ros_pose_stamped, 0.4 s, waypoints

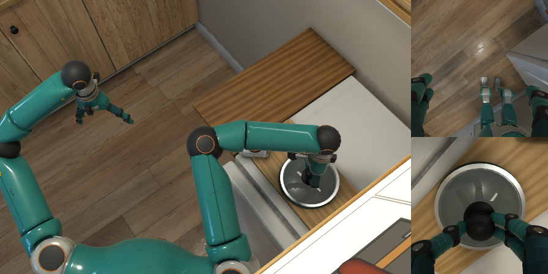R 416 -434 937, 0 0 -100, 100 2 0, 30, tips 0 -24 144, 12 23 146, -12 23 146. L 495 184 1064, 0 0 -100, 0 -100 0, 126, tips 0 75 145, 12 -74 147, -12 -74 147. Base. Camera -41 -253 2141, 42 11 -90, 10 -99 -8
right_pose: {position: {x: 0.4155, y: -0.4336, z: 0.9367}, orientation: {x: 0.700, y: 0.714, z: 0.000, w: 0.002}}
right_gripper: {position: 0.0301}
right_thumb: {thumb_x: 0.0000, thumb_y: -0.0240, thumb_z: 0.1444}
right_index: {index_x: 0.0115, index_y: 0.0228, index_z: 0.1459}
right_middle: {middle_x: -0.0115, middle_y: 0.0234, middle_z: 0.1462}
left_pose: {position: {x: 0.4950, y: 0.1837, z: 1.0640}, orientation: {x: 1.000, y: 0.000, z: 0.000, w: 0.000}}
left_gripper: {position: 0.1261}
left_thumb: {thumb_x: 0.0000, thumb_y: 0.0751, thumb_z: 0.1454}
left_index: {index_x: 0.0115, index_y: -0.0741, index_z: 0.1465}
left_middle: {middle_x: -0.0115, middle_y: -0.0741, middle_z: 0.1465}
base: {forward: 0.0000, left: 0.0000, turn_left: 0.000}

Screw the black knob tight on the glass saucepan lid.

right_pose: {position: {x: 0.4160, y: -0.4331, z: 0.9351}, orientation: {x: 0.950, y: 0.313, z: 0.002, w: 0.000}}
right_gripper: {position: 0.0152}
right_thumb: {thumb_x: 0.0000, thumb_y: 0.0016, thumb_z: 0.1335}
right_index: {index_x: 0.0115, index_y: 0.0022, index_z: 0.1390}
right_middle: {middle_x: -0.0115, middle_y: 0.0028, middle_z: 0.1392}
left_pose: {position: {x: 0.4951, y: 0.1837, z: 1.0635}, orientation: {x: 1.000, y: 0.000, z: 0.000, w: 0.000}}
base: {forward: 0.0000, left: -0.0001, turn_left: 0.000}
